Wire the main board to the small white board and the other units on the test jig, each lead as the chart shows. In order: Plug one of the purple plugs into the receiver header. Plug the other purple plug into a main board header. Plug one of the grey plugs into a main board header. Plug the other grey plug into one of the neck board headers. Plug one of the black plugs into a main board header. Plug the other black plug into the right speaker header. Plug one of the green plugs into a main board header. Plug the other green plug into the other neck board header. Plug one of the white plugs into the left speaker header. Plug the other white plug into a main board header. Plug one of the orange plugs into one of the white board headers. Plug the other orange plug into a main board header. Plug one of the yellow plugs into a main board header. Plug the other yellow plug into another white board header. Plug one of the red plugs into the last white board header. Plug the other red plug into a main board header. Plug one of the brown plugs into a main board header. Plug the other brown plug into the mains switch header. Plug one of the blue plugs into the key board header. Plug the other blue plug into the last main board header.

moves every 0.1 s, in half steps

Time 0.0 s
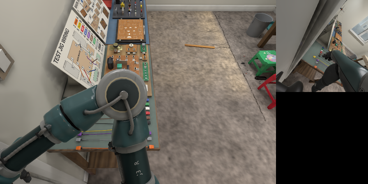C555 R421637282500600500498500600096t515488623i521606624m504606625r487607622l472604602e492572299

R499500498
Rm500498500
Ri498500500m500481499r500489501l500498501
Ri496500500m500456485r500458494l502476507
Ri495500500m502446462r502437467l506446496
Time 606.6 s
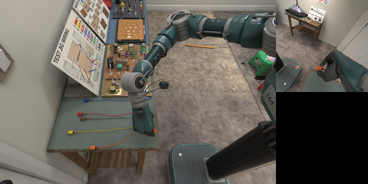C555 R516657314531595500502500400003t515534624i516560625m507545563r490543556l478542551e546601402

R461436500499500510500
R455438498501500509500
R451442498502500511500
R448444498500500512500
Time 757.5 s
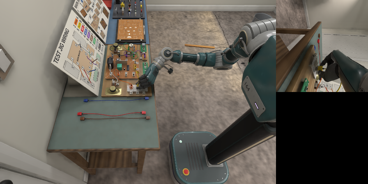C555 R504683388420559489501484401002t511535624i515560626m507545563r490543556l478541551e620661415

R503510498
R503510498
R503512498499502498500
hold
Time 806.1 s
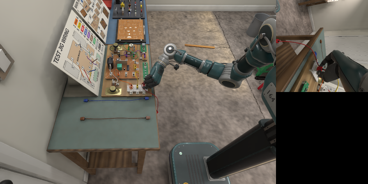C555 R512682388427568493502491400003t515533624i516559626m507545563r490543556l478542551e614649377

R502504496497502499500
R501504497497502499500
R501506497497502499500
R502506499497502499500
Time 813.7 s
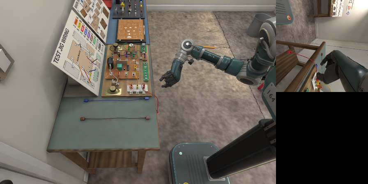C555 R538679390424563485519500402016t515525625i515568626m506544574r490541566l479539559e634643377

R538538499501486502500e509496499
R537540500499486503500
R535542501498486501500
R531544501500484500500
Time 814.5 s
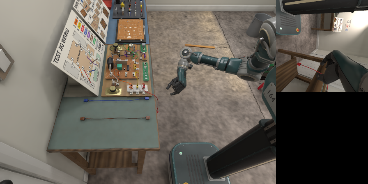C555 R551698390430563467542500409017t515525625i515569626m506544574r490541566l479539559e634642381

R501554497500480493500e456506521
R495554496503480494500
R492552493503482494500
R492550491500484493500
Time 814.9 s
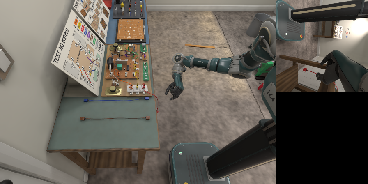C555 R550710388438567458555498416017t515525625i515569626m506544574r490541566l479539559e624643386

R490548490501486495500
R485546486502488496500
R478544482502492496500
R473540481502494496500
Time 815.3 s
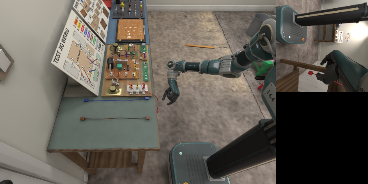C555 R547721386444569453562497422017t515525625i515569626m506544574r490541566l479539559e613645387

R470534480
R473526481
R479520484
R484514488
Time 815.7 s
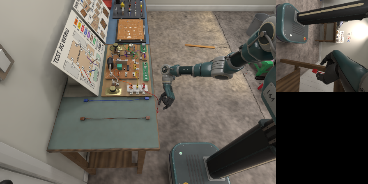C555 R541728382446569453563497422017t515525625i515569626m506544574r490541566l479539559e604646386

R492508493
hold
hold
hold
hold
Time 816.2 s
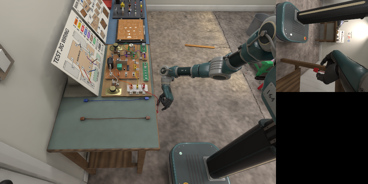C555 R540729381446569453563497422017t515525625i515569626m506544574r490541566l479539559e602646386

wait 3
R498500497
R497504495498498501500
R494506494
R493504495501498502500
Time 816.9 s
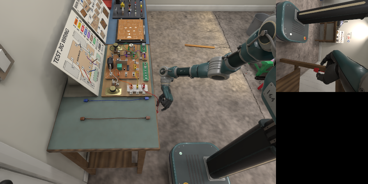C555 R539730381446569452564496423017t515525625i515569626m506544574r490541566l479539559e600646385

R494504494
R493506492500498500500
R493506492498496501500t500501500i500499500
R494506494
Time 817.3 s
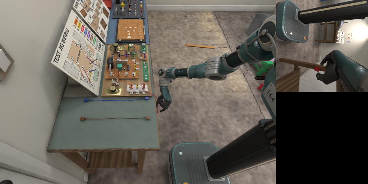C555 R537731379446568451565497424017t515525625i515569626m506544574r490541566l479539559e597646385

R494506494500498500500
R493506492
R494508494
R496506493t500501500
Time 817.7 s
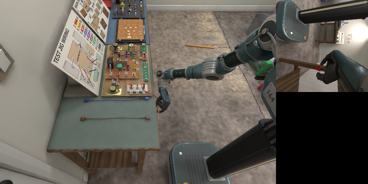C555 R536733379447568450566496425015t515526625i515568626m506544574r490541566l479539559e593646385

R496506493
R496506493
R497502495
R501500497
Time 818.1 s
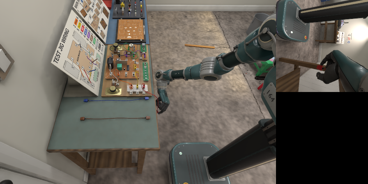C555 R535734377447568450566496425015t515526624i515568626m506544574r490541566l479539559e590646384

hold
hold
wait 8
R501498495502500499500
R502496492503500498500
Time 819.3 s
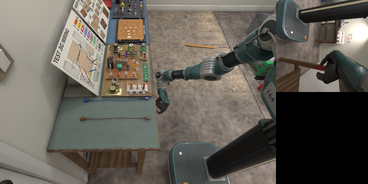C555 R535734377447569450566497425015t515526624i515568626m506544574r490541566l479539559e591646384

R502496492502500496500
R501496495502500496500
hold
hold
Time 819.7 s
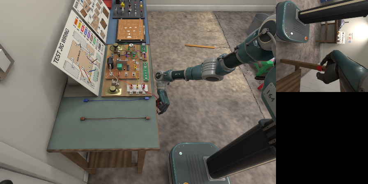C555 R535734376449571452566496425015t515526624i515568626m506544574r490541566l479539559e593646384

hold
hold
hold
hold
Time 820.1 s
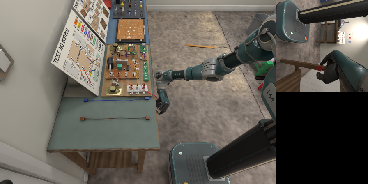C555 R535734376449571452566496425015t515526624i515568626m506544574r490541566l479539559e593646384

hold
hold
hold
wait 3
R502500496
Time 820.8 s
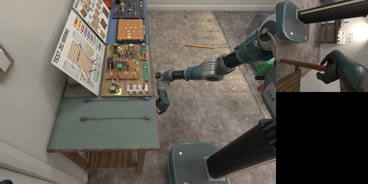C555 R535734376449571452566496425015t515526624i515568626m506544574r490541566l479539559e593646384

R502500492
hold
R503498494e499504491
hold
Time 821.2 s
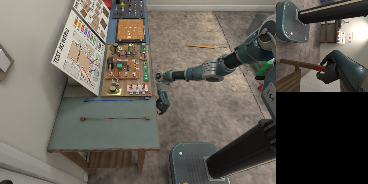C555 R535734375449571452566496425015t515526624i515568626m506544574r490541566l479539559e593647383

hold
hold
hold
hold
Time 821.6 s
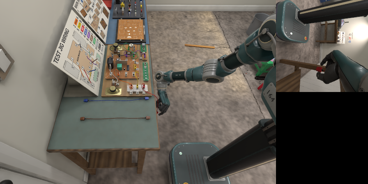C555 R535734375449571452566496425015t515526624i515568626m506544574r490541566l479539559e593647382

hold
hold
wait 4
Rt500504500i500495500
Rt500505500i500494500
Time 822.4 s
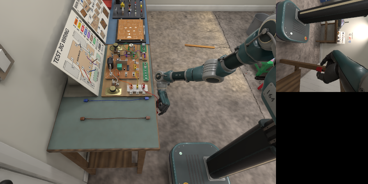C555 R535734375449571452566496425011t515528625i516566626m506544574r490541566l479539559e593647382

Rt500505500i500494500
Rt500505500i500494500
Rt500505500i501494500
Rt500501500i500497500
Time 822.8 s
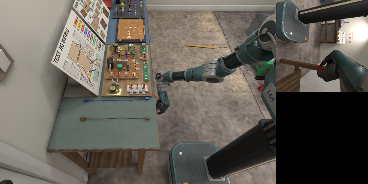C555 R535734375449571452566496425005t515532625i516560627m506544574r490541566l479539559e593647382

Rt500505498i501493498m500500499
Rt501510497i502489496m500500497r500500497l500500498
Rt501511497i502488496
Rt501512497i502488496m500500497r500500497l500500497
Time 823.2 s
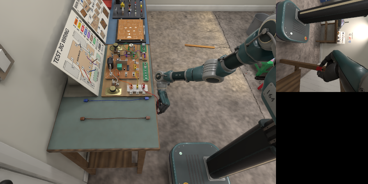C555 R535734375449571452566496425004t515532625i516558626m506544572r490541563l479539557e593647382

Rm500500497r500500497
Rm500500497l500500498
Rm500500497r500500497l500501498
Rt501515495i501486495m500500497l500501498
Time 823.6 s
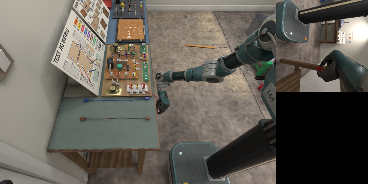C555 R535734375449571452566496425004t515533625i516558626m506544568r490541560l479540554e593647382

Rt502516495i502485494m500500497r500501497l500501498
Rm500500497l500501498
Rt502516495i503484494m500500497r500501498l500501498
Rr499501498l500501498
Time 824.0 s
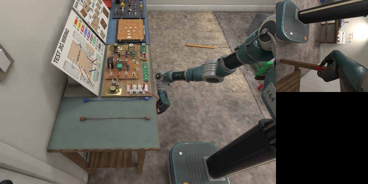C555 R535734375449571452566496425003t515533625i516558626m506544564r490542557l478541552e593647382

hold
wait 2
Rt501511497i501490497r500501500
Rt500502499i500498499r500501500
Rt500499500i500501500r500499500
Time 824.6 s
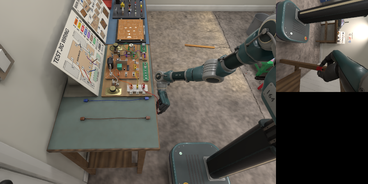C555 R535734375449571452566496425004t515532625i516559626m506544564r490543556l478542551e593647382

Rt500498500i500501500r500499500
Rt500498500i500502500
Rt500498500i500502500
Rt500496500i499505500m500500502r500499502l500499501
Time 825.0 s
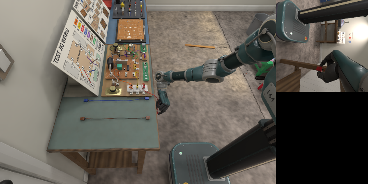C555 R535734375449571452566496425008t514530625i516561626m506544564r490542556l478542551e593647382

Rt500498500m500499505r500499506l501497503
Rm500500504l500499504
Rt501501500m500500507l500499503
Rm500500505r500500502l500501504
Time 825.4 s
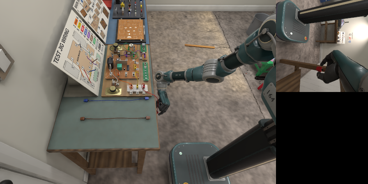C555 R535734375449571452566496425012t514528625i515566626m506544568r490541562l478540554e593647382

Rm500500505r500500502
Rr500500502
Rr500500502l500500501
Rr500500502
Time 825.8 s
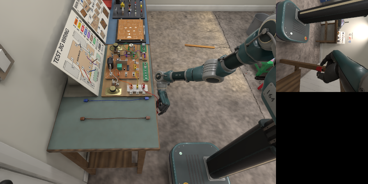C555 R535734375449571452566496425011t515528625i515566626m506544574r490540564l478541558e593647382

R501498497501500502500l500499501
R499498498505498504500r500500501
R499498498507498505500
R499500498507500505500l501500501
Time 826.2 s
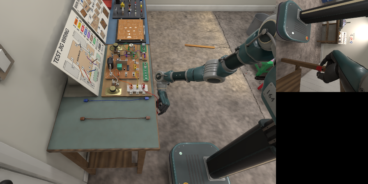C555 R535734375447571453567500425011t515528625i515566626m506544574r490540566l478540559e595647382

R501500497507500505500
R499500498508500507500
R500498500507500505500l500499500
R502498499504500502500
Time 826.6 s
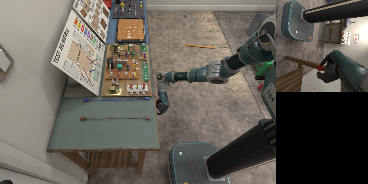C555 R534734375445572457567507426011t515528625i515566626m506544574r490540566l479539559e599648381

hold
hold
hold
hold
